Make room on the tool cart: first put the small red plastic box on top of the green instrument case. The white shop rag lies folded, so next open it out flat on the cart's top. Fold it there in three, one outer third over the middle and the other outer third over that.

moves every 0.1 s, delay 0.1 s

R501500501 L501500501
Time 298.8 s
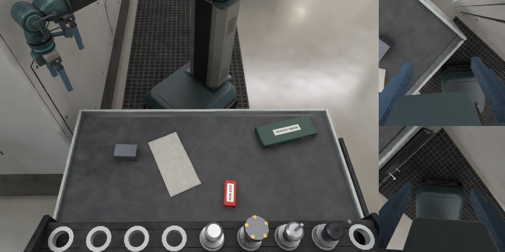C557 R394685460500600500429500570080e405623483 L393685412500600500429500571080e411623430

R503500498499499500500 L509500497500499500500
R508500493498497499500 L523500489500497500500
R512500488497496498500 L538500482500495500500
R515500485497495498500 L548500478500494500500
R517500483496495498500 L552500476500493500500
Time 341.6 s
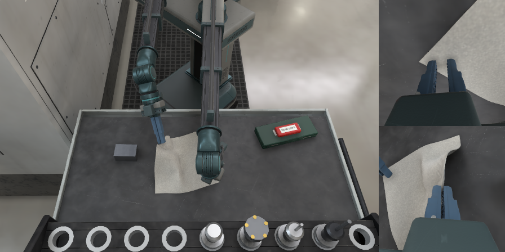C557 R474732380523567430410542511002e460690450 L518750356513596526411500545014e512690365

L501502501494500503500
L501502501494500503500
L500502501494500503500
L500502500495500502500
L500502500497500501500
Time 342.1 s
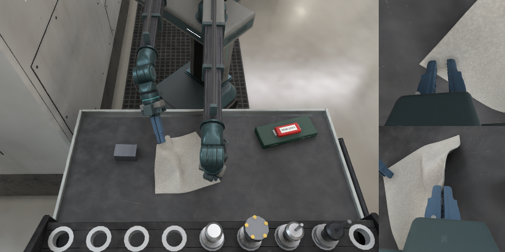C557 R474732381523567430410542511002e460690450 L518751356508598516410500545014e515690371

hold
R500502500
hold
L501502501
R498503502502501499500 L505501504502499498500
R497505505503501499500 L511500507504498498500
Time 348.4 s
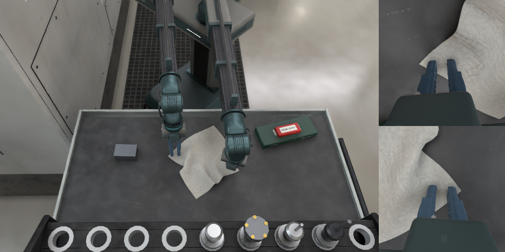C557 R486751378501598479400500492014e481690416 L536751366506598519405500532014e531690379

R500502501503500500500
hold
hold
R496501503500504500500
R491501506500508500500
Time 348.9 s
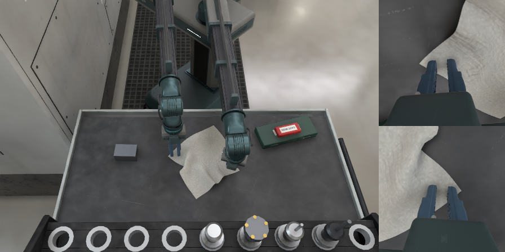C557 R486751378502598482400500493014e481690415 L536751366507598519405500532014e531690379

R485501509500510501500
R482501510501512501500
R481501510501513500500
R481501511500513500497
R480501511500513501493
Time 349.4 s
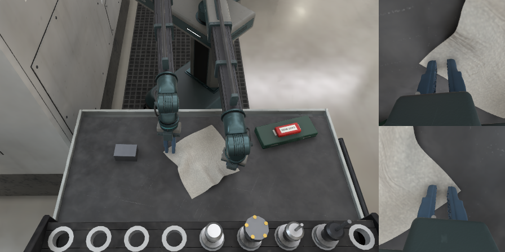C557 R479751383498599483401501514014e477690419 L536751366507598519405500532014e531690379

R481501510500512501493
R484501508500510501493
R488501506500507500504
R492501504500504500500 L500501500
hold
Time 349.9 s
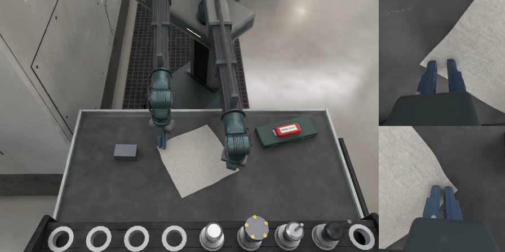C557 R472751387495598483405501531005e473690423 L536751366507598519405500532014e531690379

hold
hold
hold
hold
R498498500494500502500 L499500500501500500500
R498495500488500504500 L499500500503500499500
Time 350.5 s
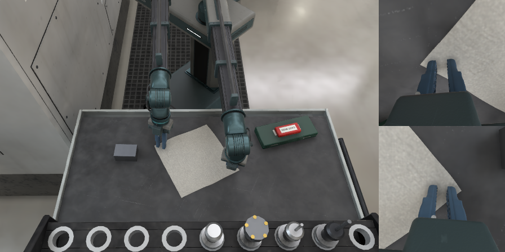C557 R471751387494598480405500531013e473690425 L536751366507598520405500532014e531690378

R499489501482500506500 L500497500505500498500
R500483501479500506508 L500496501506500498507
R501480500480500505500 L499495502507500499500
R502480499483500503526 L499494504506500500526
R503487497490500502500 L500497504502500500500
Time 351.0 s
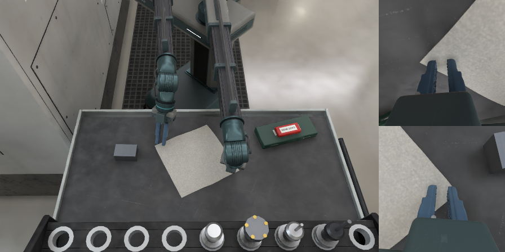C557 R472743387485585449405502531029e478690444 L536750366509595530405499532014e530690372

R504495497497501503500 L500500505498501499500
hold
R501500500
L500500501
hold
hold
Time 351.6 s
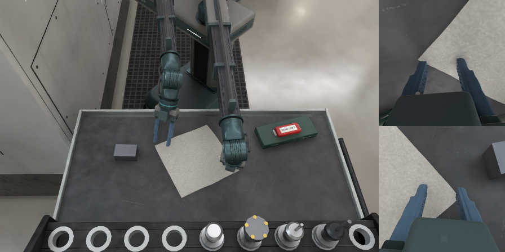C557 R473742385482583447405500532040e481690444 L536750367510595529405500532040e529690374

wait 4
R499499501 L501499501
hold
hold
hold
L499501501497498501500
L498503501495497502500
L499502502494498502500
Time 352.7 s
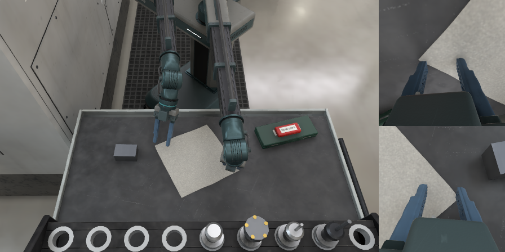C557 R473742385482583447405500532040e480690444 L536750367509596527405500531040e531690376

L500502501494499501500
L500502501496500501500
L500501501498500501500
L500501501499500500500
hold
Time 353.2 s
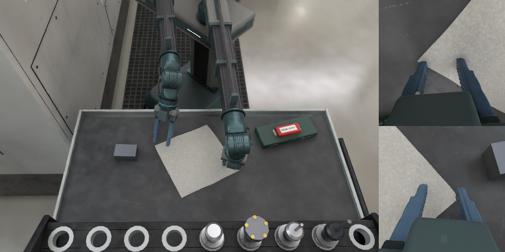C557 R473742385482583447405500532040e480690444 L536751367506598520404500529040e532690380

hold
L500501501499500500490
L500501501499500500490
L499501501499500500490
L498501501
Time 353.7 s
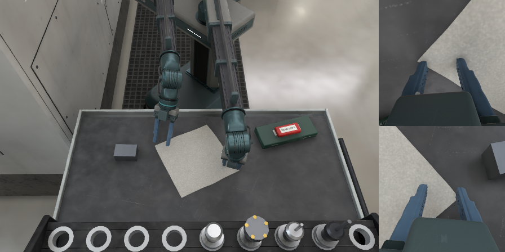C557 R473742385482583447405500532040e480690444 L536751367506598518404500529040e532690381

L497501502
L497501502500500500490
L496501502500500500490
L496501502501500499490
L496501502
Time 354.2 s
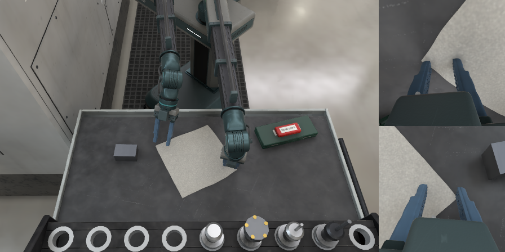C557 R473742385482583447405500532040e480690444 L535751367505598517404500529029e531690382

L496501501
L497501501500500500490
R500500501 L497501501500500500490
L498501501500501500492
L499501501500501500495
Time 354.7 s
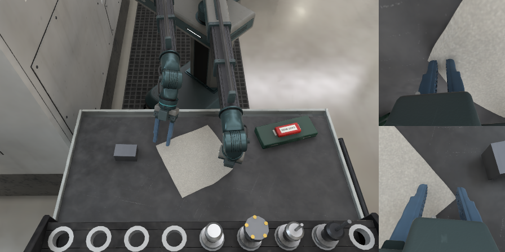C557 R473742386482583447405500532040e480690444 L533751368505598518404500529008e530690382

hold
hold
hold
L497497502508500504500
L496493503515500509500
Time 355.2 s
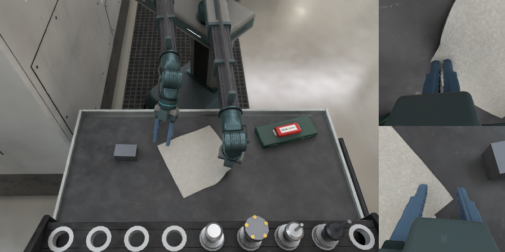C557 R473742385482583447405500532040e480690444 L533751368503597522405496530002e530690379

L496493503511500515495
L495493504504500520500
L495493505499500519500
L494494504496500517500
L490493505488499520500
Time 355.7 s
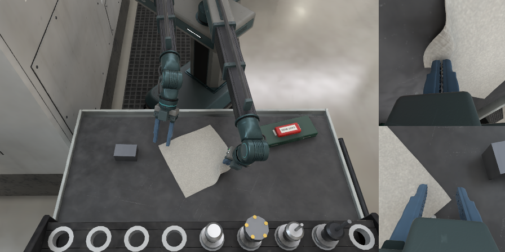C557 R473742385482583447405500532040e480690444 L530747369473592530411465529002e544690376

L486490506480497523500
L481486506481493520500
L477484504489488516500
L474484498504478513500
R500500501 L474485493518470511500
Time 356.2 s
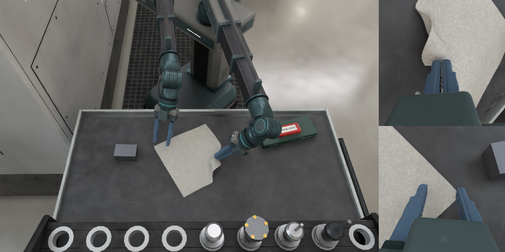C557 R473742385482583447405500532040e480690444 L519741371441581502421442521002e552690395

L478488488527465509500
L484490486531464507500
L488493484533463505500
L491495484534463503500
L495500484533463500500
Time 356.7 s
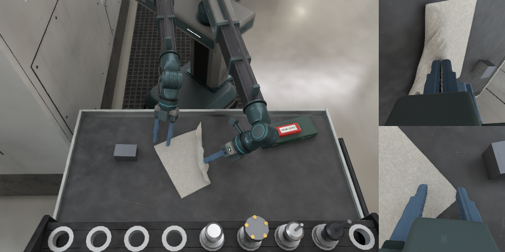C557 R473742385482583447405500532040e480690444 L510736363432573503443449436002e549690386

L498504485530465497500
L500503491519478498500
hold
L500500501501498500500
hold
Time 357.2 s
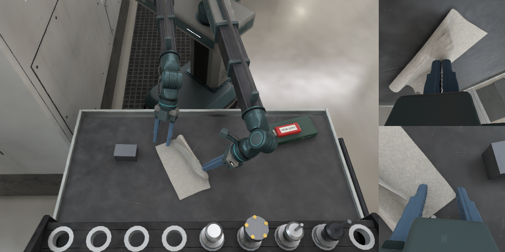C557 R473742385482583447405500532040e480690444 L510737358434575502468474409002e548690382

hold
hold
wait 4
R500494501495491501500
R501488501490481502500
R503485503489473501500
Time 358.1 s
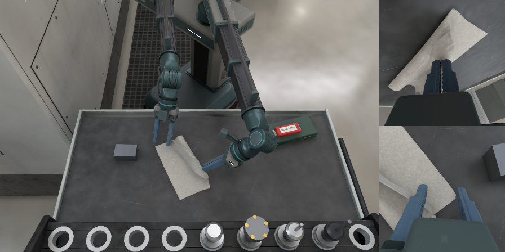C557 R473740385487580442403500523040e477690449 L510737358434575502468474409002e548690382

R507486503490468500503
R511489504493466500500
R514495506497465500504
R515499506500465500500
R514501505501465501500
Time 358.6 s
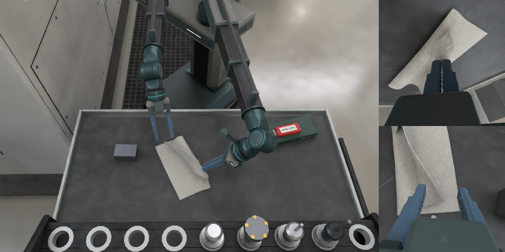C557 R478735387526572436407500463044e460690452 L510737358434575502468474409002e548690382

R509502504502471501500
R505503503502479501500
R502501502501489501500
hold
hold
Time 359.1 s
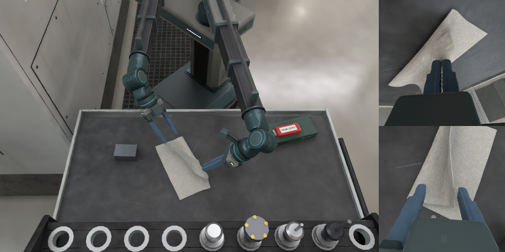C557 R482737388547574452429500430044e453690444 L510737358434575502468474409002e548690382

R496501497501495501506
R494504492502489502500
R496508490504487504500 L500499501
R499511491505488507504
R502512494505493508500
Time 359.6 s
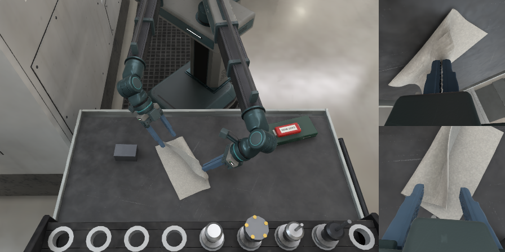C557 R480739384550578463440500420050e450690432 L510737358434575502468474409002e548690382

R503512497505498508490
R502509500505499507500
R501506501503500505484
R500503501501500503500
R501501502501500501484
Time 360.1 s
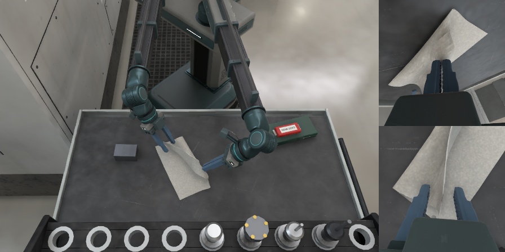C557 R481744383542586472444500417023e455690426 L510737358434575502468474409002e548690382

hold
R500499501500500500490
R499499501
hold
hold
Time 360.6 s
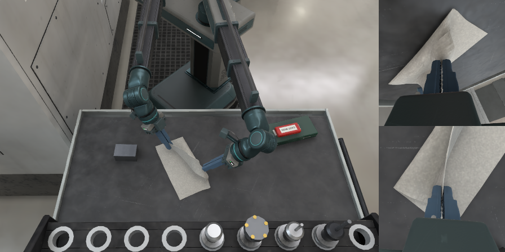C557 R481744383542587472444500417002e455690426 L510737358434575502468474409002e548690382

hold
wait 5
R504495505501507494500 L503498501499502500500
R508489509504514488500 L505498500497503501500
R512487513507515484500 L508497500495504501500
R516486514509514483500 L509498501494505501500
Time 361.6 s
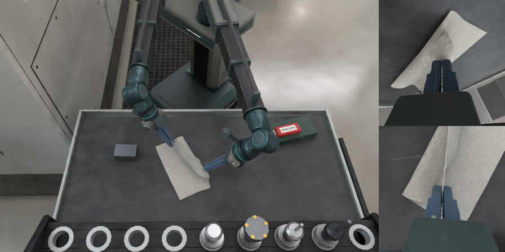C557 R484741386550581470433515428002e454690430 L512737358433574502465470411002e550690382

R518487515511510484500 L510498502494505501500
R519488516513505485500 L510497503494505501500
R519491516515502488500 L510497504494505501500
R520493516515501491500 L511498504494505501500
R521495516514500494500 L513499505494506500500
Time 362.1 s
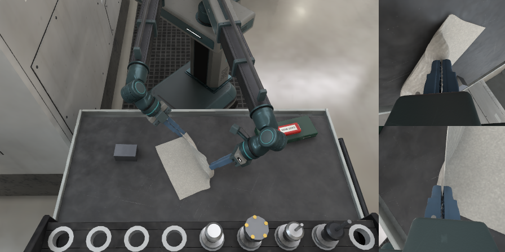C557 R495736393566573482433548443002e454690430 L517736359431573500457459419002e556690384

R522498516514500496500 L515500505494506499500
R522499515513501498500 L516502505494506498500
R521501515510501500500 L517503506494505497500
R519506515507501504500 L516508506495504494500
R515511513505501507500 L514513504497504490500
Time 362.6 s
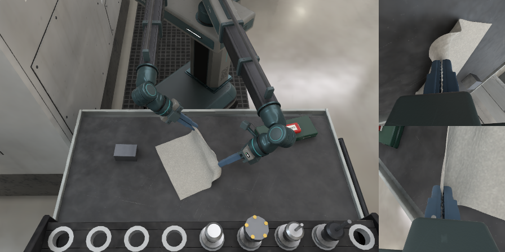C557 R507736400568573495432559456002e464690429 L526738362435576500447454429002e561690387

R508512509501501509500 L508514501498502489500
R501512505498501509500 L504513499499500489500
R498508504498500506500 L502508499
L501503498499499497500
hold
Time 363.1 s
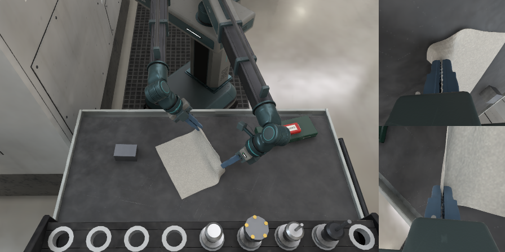C557 R509740402559580493425551458002e471690431 L527743363445584501439461431002e557690387

hold
R495503502500498502500 L499501497502495498500
R491505501501497504500 L496503497505491497500
R488506500501497505500 L493504496506489496500
R486506500500498505500 L491504495507488495500
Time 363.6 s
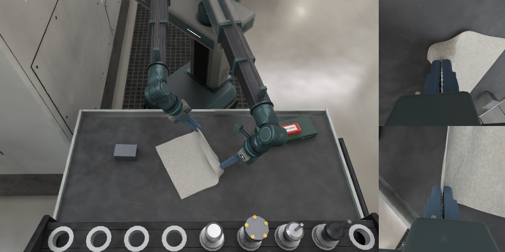C557 R507742401556583495424548456002e470690429 L525744362448586502445468423002e553690387

R485506499499500506500 L490505494507488495500
R486508499498500507500 L490506494506487493500
R488510500499499509500 L492508494506486491500
R489511500500499511500 L494509495506486489500
R492510500500500511500 L496509495504488489500
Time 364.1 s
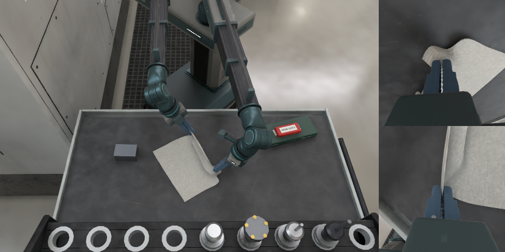C557 R501746399544589493418537455002e471690428 L520748361460592503461486409002e542690384

R494508502501500509500 L498507496502490491500
R496505503501499506500 L500503497500494495500
hold
L502500498
hold
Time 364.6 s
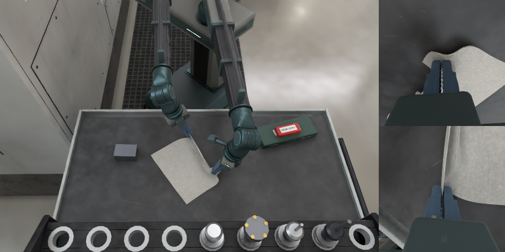C557 R500748398537593493416531456002e474690428 L519749360468595503467491406002e538690384

L502500498500499499500
R501499504500500500500 L503500499503501499500
R503498503500500498500 L505500499506503498500
R505497503500499497500 L507500500509505497500
R506497503500499497500 L508500501510507495500
R508497503500499497500 L509500502510507493500
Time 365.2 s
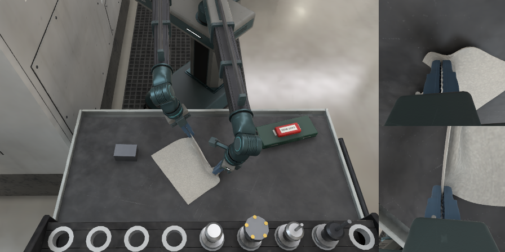C557 R502747398541591493417534456002e474690428 L521749361471595515461503408002e537690375

R509497504499499497500 L509499503509508491500
R509497504499499497500 L508500503507508489500
R509497505499499497500 L508499504506508488500
R510497505499500497500 L509499505504509487500
R511497505 L509499505501510487500
